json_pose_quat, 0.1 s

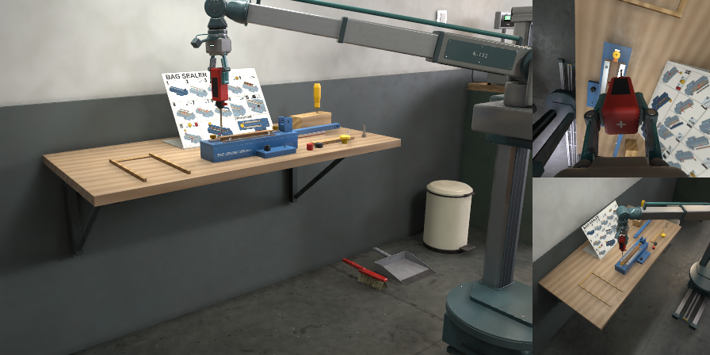R 830 -626 1080, 0 0 -100, 25 -97 0, 41. Base. Camera 1687 866 1227, -55 -79 -27, -82 58 -1
{"arm": {"position": [0.830, -0.626, 1.080], "rotation": [0.002, -0.992, -0.128, 0.000], "gripper": 0.041}, "base": [0.000, 0.000, 0.000]}

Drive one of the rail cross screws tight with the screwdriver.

{"arm": {"position": [0.830, -0.625, 1.073], "rotation": [-0.002, -0.991, -0.132, -0.002], "gripper": 0.030}}
